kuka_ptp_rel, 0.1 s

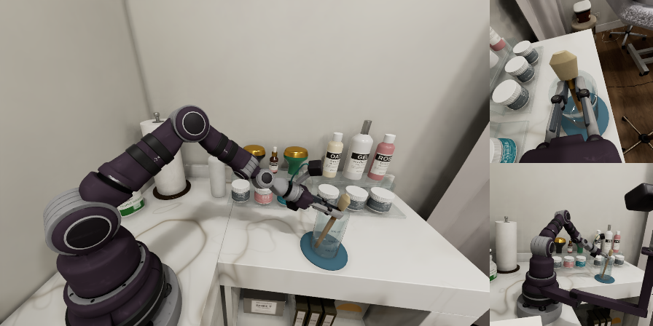R joints -10 54 -18 92 26 -14 -141, 421 -145 139, 69 -57 -44, -64 -77 0, 11. Camera 57 -268 418, 56 71 -44, 78 -62 0

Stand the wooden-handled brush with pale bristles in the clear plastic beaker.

GRIP(26.1)
